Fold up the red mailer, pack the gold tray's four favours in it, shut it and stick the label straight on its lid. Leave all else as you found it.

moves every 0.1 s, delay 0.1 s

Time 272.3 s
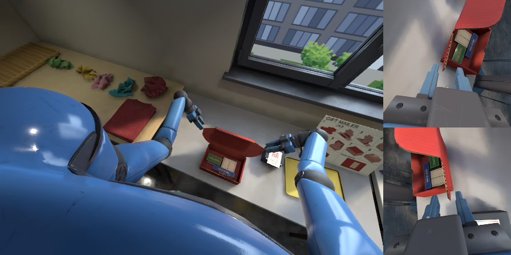C558 R609694330433573508539526589034e600624268 L519693365555577468481474405034e469642306

hold
hold
hold
hold
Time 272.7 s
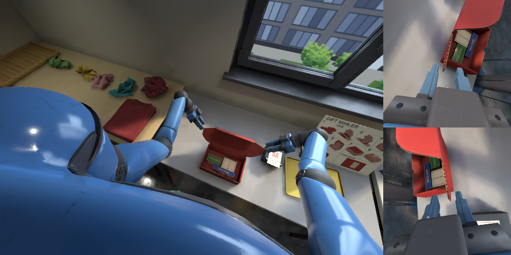C558 R609694331433574508539526589034e601624268 L519692366555577469481475405034e470642306

R498504501 L503504500
R495507501499500500497 L505507499500501500497
R493507500 L506508497
R492507500 L507508496500501500500
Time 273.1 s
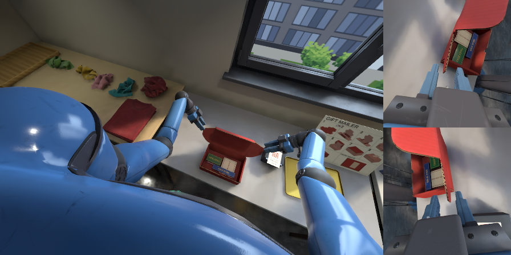C558 R608696331433574507538527588034e600623268 L521694365555577468481475405034e470642306

R491508500 L507509495
R492508501 L507508496500501500500
R493508501501500500497 L506509495500501500497
R493508502 L506509497
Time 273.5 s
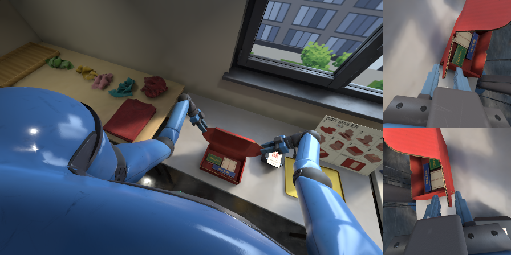C558 R604700331433574507539526588028e599624269 L524698363554577467479474406028e471642307

R492508501500500500497 L507509497500500500497
R493507501 L506507497500501499500
R496504500500500500497 L503504498500501499497
L501501499500500500500
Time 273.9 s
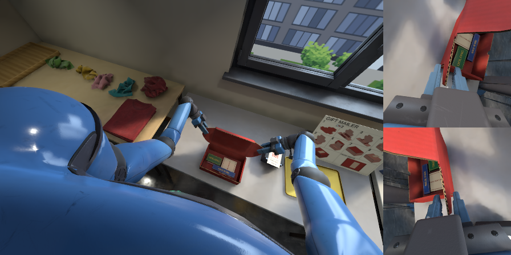C558 R601703331433574507538526589022e597624269 L527702362554577466478474406022e473641306

hold
R500500500500500500497 L500500500500500500497
hold
R500499500500500500497 L499499500500500500497
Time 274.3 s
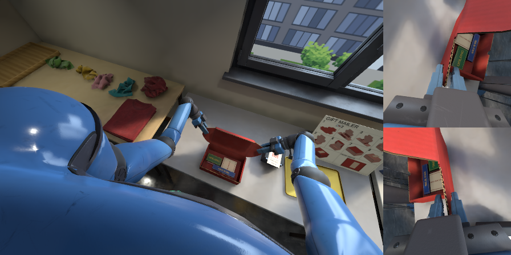C558 R601703332433574507538526589019e598624270 L527702362554577466478474406019e473641307

hold
R500500500500500500497 L500500500500500500497
hold
R500499500500500500497 L500499499500500500497
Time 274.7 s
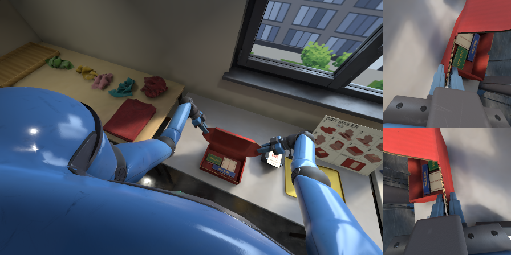C558 R601703332433574507538526589013e598624270 L527702362554577466478474406013e473641307

hold
R500500499500500500497 L500500500500500500497
hold
hold
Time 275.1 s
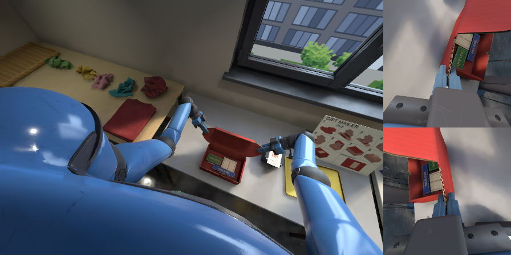C558 R601703332433574507538526589007e598624270 L527702362554577466478474406007e473641307

hold
L500500500500500500497
hold
hold
R500500499500504499500 L499500498500496501500
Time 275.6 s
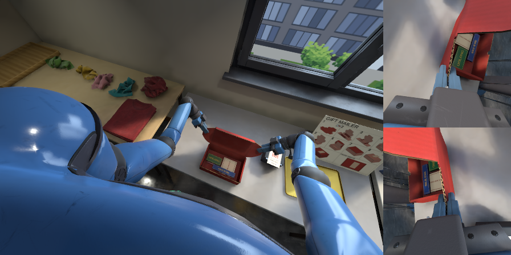C558 R601703332433574507538526589007e598624270 L527702362554577466478475406007e473641307

R499500497500509497500 L499499497501493502500
R498499495499510497500 L499499496502492502500
R497499495499510497500 L498499496502492502500
R497499495500511497500 L498499496501492502500
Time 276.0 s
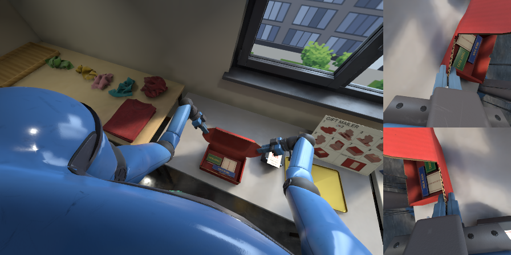C558 R600703331436576514548525584007e592633262 L527702361555578472486476404007e471644302

R498499495500511497500 L499499496501491502500
R498499496499512497500 L499499496502490502500
R497498496499512498500 L499499495502490501500
R496498495500512497500 L499499495501490501500
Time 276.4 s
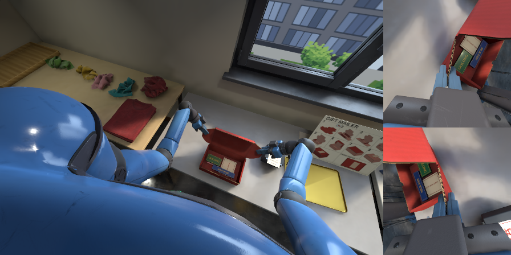C558 R599702329443579524563523574007e585642252 L526702359556581482500478402007e470648294

R496498495500513497500 L499499495501490501500
R495498495499513497500 L500499495502490501500
R495498496500513497500 L500499495502489502500
R495499496500513498500 L501499494502488502500
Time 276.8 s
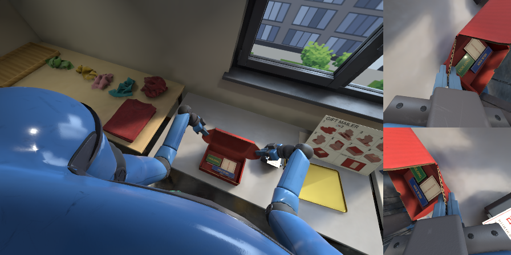C558 R597702327454582534578519559007e576649241 L526701357556583494517482403007e467651284

R495499497500513498500 L501499494502488501500
R494499497500513497500 L501499494502488501500
R494499497500513497500 L501499494502488501500
R494500496501513497500 L502499494502488501500
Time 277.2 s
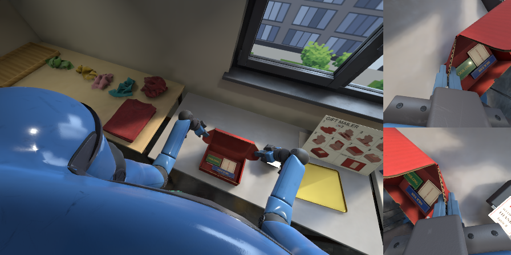C558 R595701325465584543589516542007e569652233 L526701355553585507535486408007e465654275

R494500496501514497500 L502499494503488501500
R493500497501514497500 L502500494503488500500
R494500497501513497500 L502500494503488500500
R493500498501513497500 L502500494503488501500
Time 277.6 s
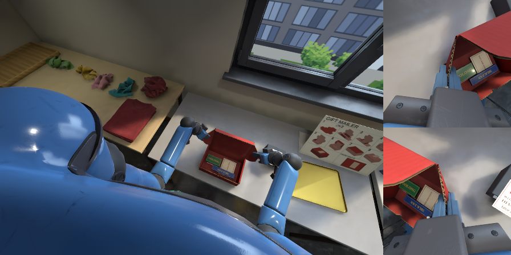C558 R593701324478584549596511525007e564654227 L527701352550585519550490414007e463654270

R493500498501513497500 L502500494502488501500
R494500498501513498500 L502501494502488500500
R494500498501513498500 L503501495503488500500
R494501499501513498500 L503501495503488501500
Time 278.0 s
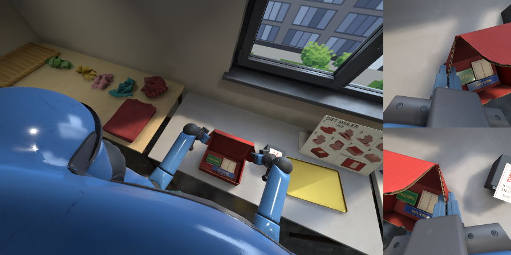C558 R591701323492584554600507504007e559655220 L528701350544584531565494425007e461655263

R494501499501513498500 L503501495502488500500
R494502499501513497500 L503502495502488500500
R494502499502513497500 L503502495503488500500
R494502499502512498500 L503502496503489500500
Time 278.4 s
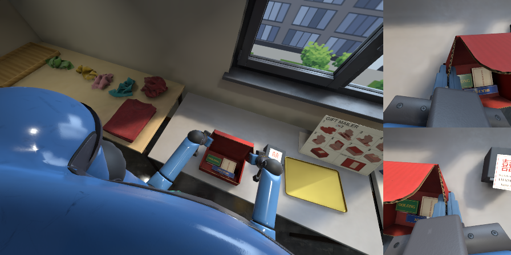C558 R588701322509583556598502482007e556655213 L529701347535583544580498440007e458655259

R494502499502511499500 L502502496502489500500
R495502499502511499500 L502503496502489499500
R495503499502511498500 L502503496503490499500
R494503499503510498500 L502503496503490499500
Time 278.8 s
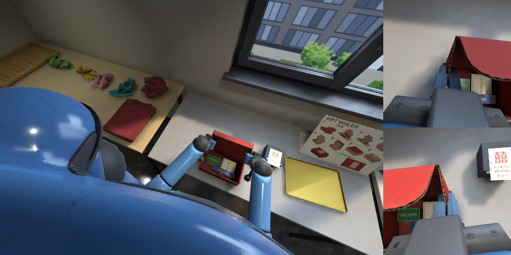C558 R586701321519580556594501467007e556655211 L530701345529580552588500452007e457655258

R494504498504510498500 L502504495504489499500
R495504497504509498500 L501504496504491498500
R496504497504507498500 L500504496504493498500
R497505496505504498500 L499504496504496498500
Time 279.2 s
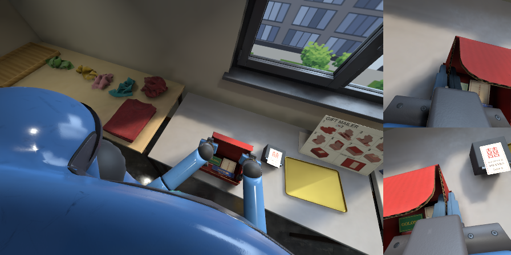C558 R583702321531576558588500452007e556655208 L531702343522576561594500466007e455655258

R497505495505501498500 L498505496505498497500
R498506494505501498500 L498505496505499497500
R498506494505501498500 L497505496505499497500
R498504496503500499500 L498504498
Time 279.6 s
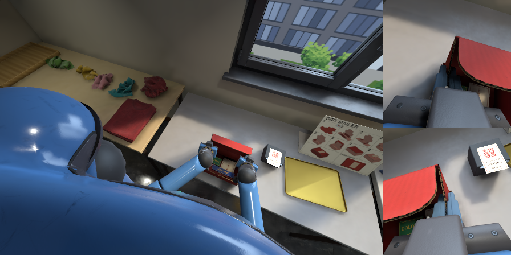C558 R582703319536569563586501449007e556654203 L530703341523569569595499470007e451654256

hold
hold
hold
R500504498502500499500 L499503499501500499500
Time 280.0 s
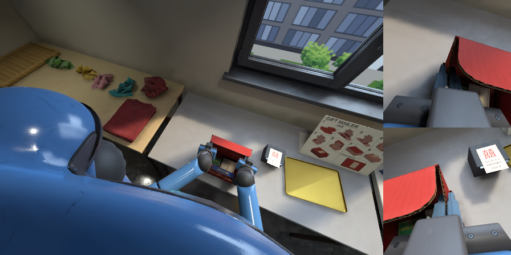C558 R581703318537566565586502449007e556654200 L530703340524566571595499470007e450654255

R499505496504500498500 L498505497504500498500
R499506495505500497500 L497506496505500498500
R498506495506500497500 L497506495505500497500
R498507495507500497500 L497506495506500497500
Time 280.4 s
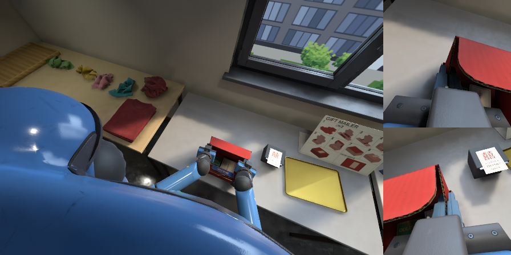C558 R581705316539559571586502450007e557653196 L529705338526559577595498469007e446654253

R498507495507500497500 L497507495506500497500
R498507495507500497500 L497507496507500497500
R498508495507499497500 L497507495507501497500
R498508495507498496500 L497507495507501497500
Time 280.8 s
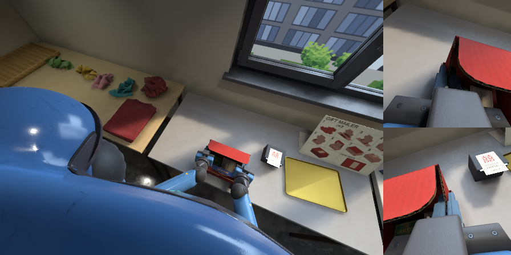C558 R580707313542548578587504451007e558652193 L527707336530547583595497468007e443653253

R499508495507498496500 L498507496507501497500
R500508495507499496500 L497507496507502498500
R500508495506499496500 L497507496507502498500
R500508495506499496500 L497507496506501497500
